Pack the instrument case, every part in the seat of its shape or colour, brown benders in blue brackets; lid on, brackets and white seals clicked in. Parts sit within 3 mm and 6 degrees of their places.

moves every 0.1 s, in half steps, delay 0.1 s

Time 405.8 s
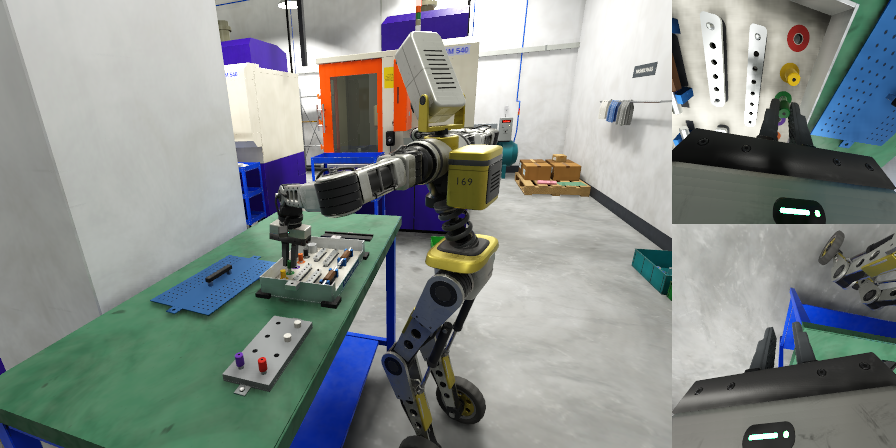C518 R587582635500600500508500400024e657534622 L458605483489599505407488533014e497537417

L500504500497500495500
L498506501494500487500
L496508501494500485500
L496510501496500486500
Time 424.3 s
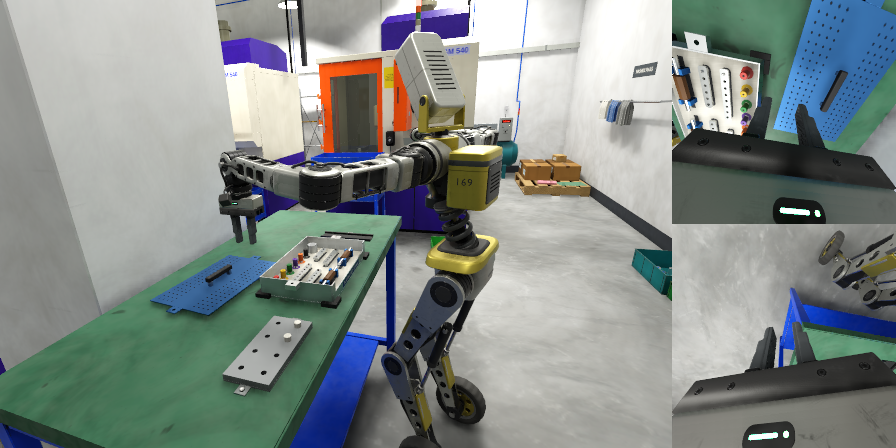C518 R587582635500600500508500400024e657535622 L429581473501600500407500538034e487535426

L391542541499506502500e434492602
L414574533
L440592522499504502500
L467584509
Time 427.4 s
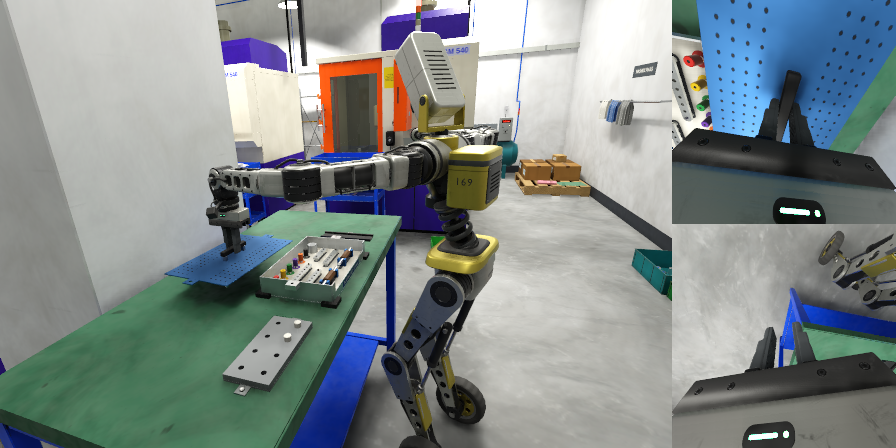C518 R587582635500600500508500400024e657534622 L422591483499600500408499540016e478535438

L623494511499496496500
L623498513501496498500
L623500511501496498500
L623500511499496498500
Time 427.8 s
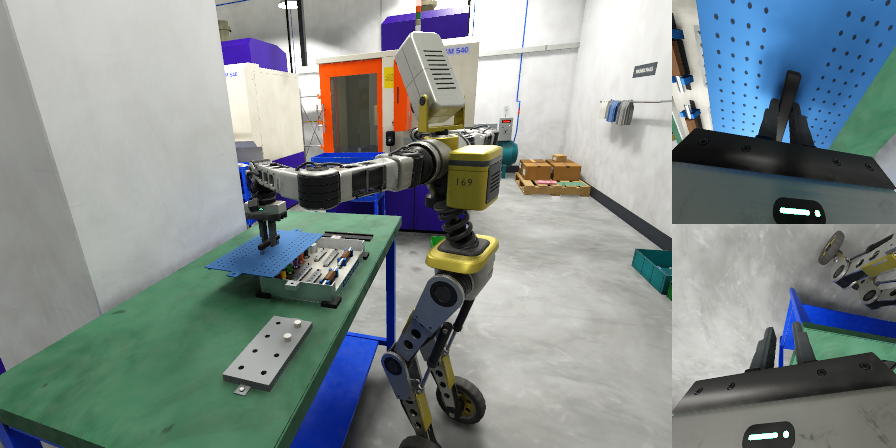C518 R587582635500600500508500400024e657534622 L448589486499600500407499536016e488535425

L619502512
L608508510501498498500
L576518507
L542526503
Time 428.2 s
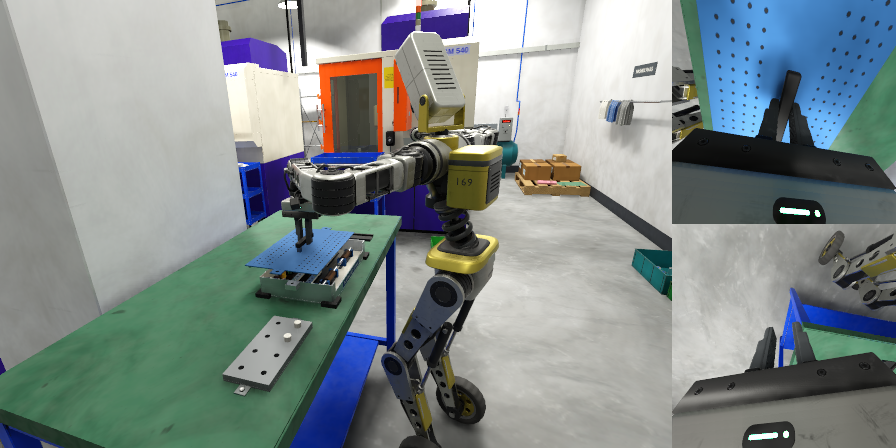C518 R587582635500600500508500400024e657534622 L473590488499600500406499534016e495536419

L517518502
L506504500
hold
L500498500
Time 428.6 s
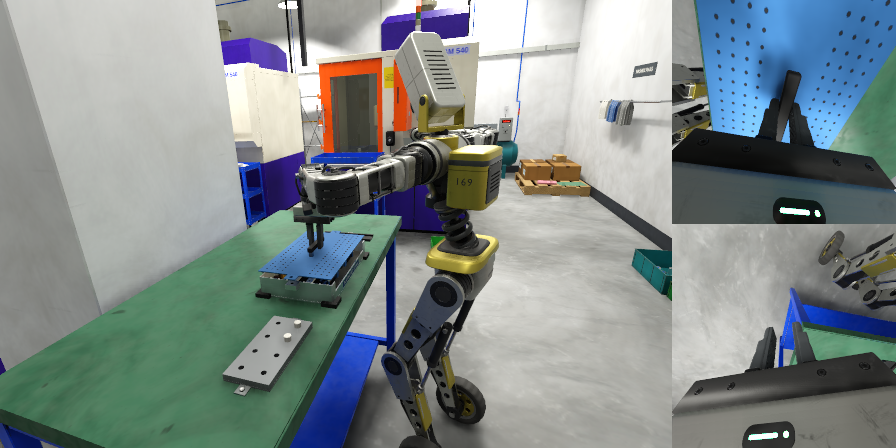C518 R587582635500600500508500400024e657534622 L479594488500600500406500534016e496537418

L500500500
L500504500
L500508500
L500508500
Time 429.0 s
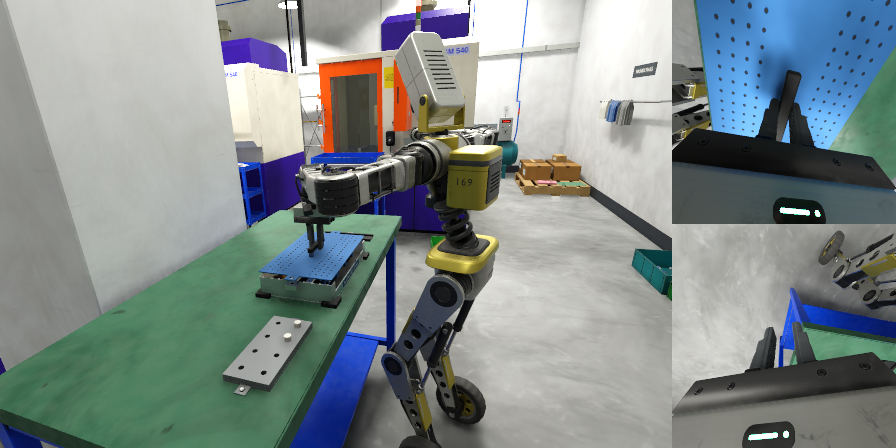C518 R587582635500600500508500400024e657534622 L479595488500600500406500534016e496537418

L500508500
L500506500
L500506500
L500504500
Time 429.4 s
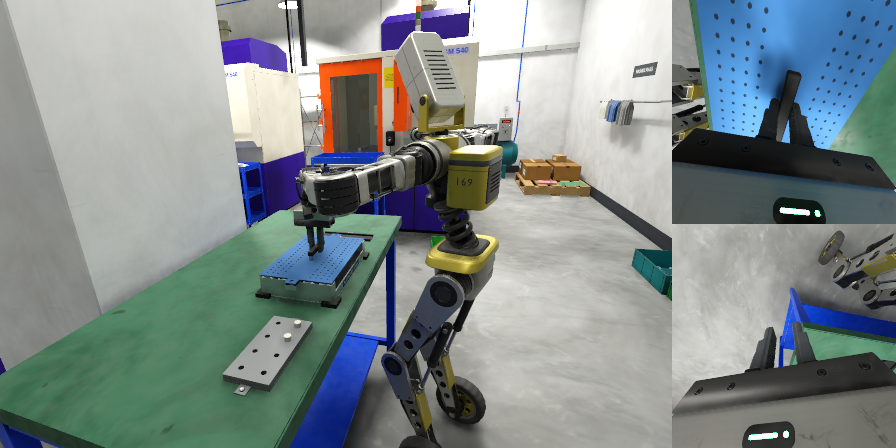C518 R587582635500600500508500400024e657534622 L479597488500600500406500534016e496537418

L500504500
L500502500
hold
hold
L500504500500500500514
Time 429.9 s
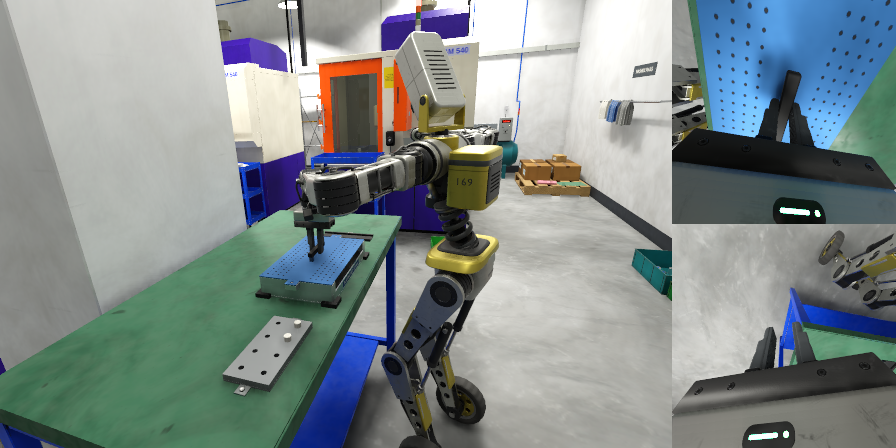C518 R587582635500600500508500400024e657534622 L479598488500600500406500534016e496537418

L500504500500500500511
hold
hold
hold
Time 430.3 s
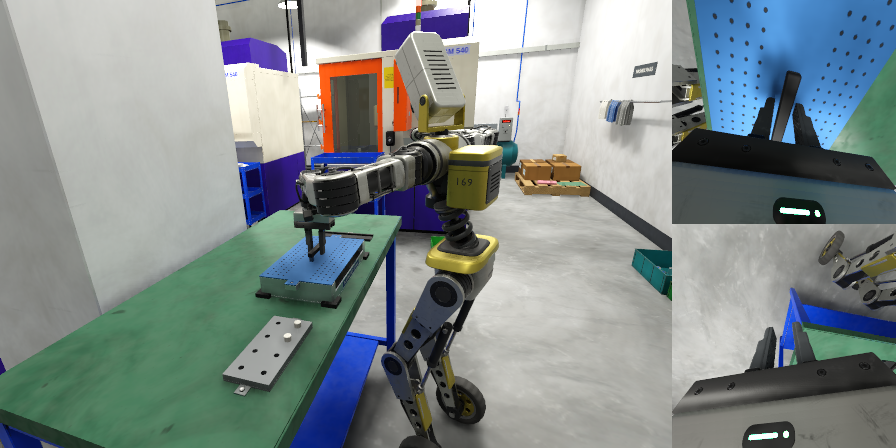C518 R587582635500600500508500400024e657534622 L479598488500600500406500534027e496537418

hold
L501474496
L498446484500500500503
L495438450e549508466
L489442414e579518454
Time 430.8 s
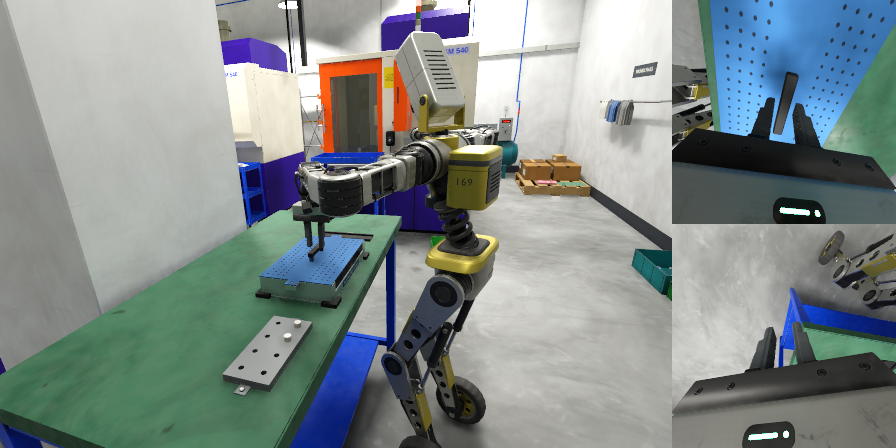C518 R587582635500600500508500400024e657534622 L478591485500600500406500534030e498536417

L487458390e597524451
L486478379e603522458
L487494375e603512466
L485500376e593494475
